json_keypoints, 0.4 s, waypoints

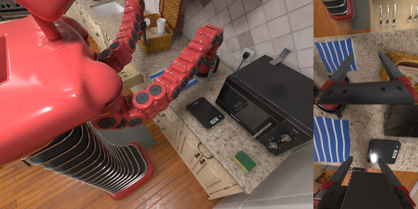R 706 -93 1175, 0 0 -100, 0 -100 0, 80. L 572 423 1205, 0 0 -100, 0 100 0, 80. Camera 119 -519 1811, 29 51 -81, 84 -54 -4
{"right": {"points": [706.6, -93.7, 1294.5, 706.5, -43.2, 1174.7, 706.4, -143.2, 1174.3]}, "left": {"points": [572.3, 422.6, 1324.7, 572.0, 472.8, 1204.8, 572.0, 372.8, 1204.6]}}

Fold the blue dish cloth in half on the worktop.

{"right": {"points": [705.5, -84.5, 1198.4, 701.2, -32.9, 1079.2, 711.6, -132.3, 1077.7]}, "left": {"points": [580.1, 414.4, 1227.6, 586.4, 463.3, 1107.4, 575.0, 364.0, 1107.9]}}
